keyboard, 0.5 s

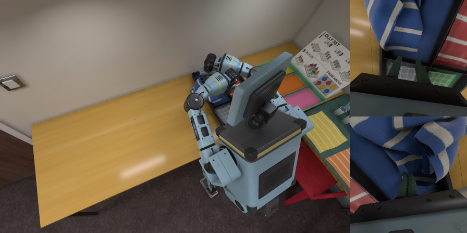R 276 1106 906, 0 100 0, -99 0 -15, 2. L 370 1037 716, 0 100 0, 91 0 41, 36. Base. Camera 1943, 4 89 46, 100 -4 0

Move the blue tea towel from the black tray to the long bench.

R> r17 w15 q9 x1 L> a1 f24 w12
